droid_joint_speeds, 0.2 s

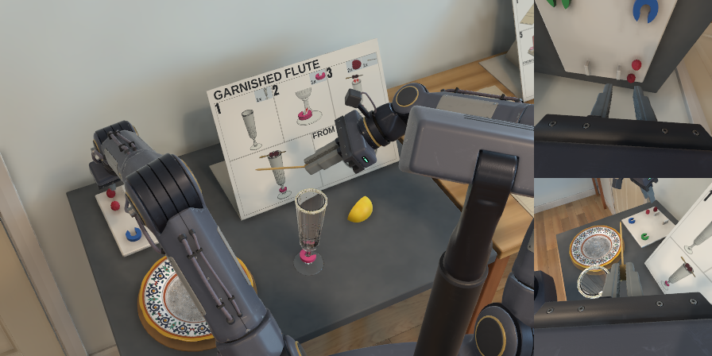R joints -2 25 23 99 31 45 97, 455 56 241, 7 82 -57, 100 -9 0, 9. L joints 9 33 -16 76 -9 38 1, 611 441 109, 44 12 -89, -35 94 -5, 31. Torso joints 455. Base. Camera -421 273 1150, 68 -10 -72, -17 -99 -2

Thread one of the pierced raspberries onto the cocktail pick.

[0.00, 0.00, 0.00, 0.00, 0.00, 0.00, 0.00, 1.00, 0.42, 0.23, 0.26, -0.19, 0.10, -0.25, -0.60, 0.72, 0.000, 0.000, 0.000, 0.00]
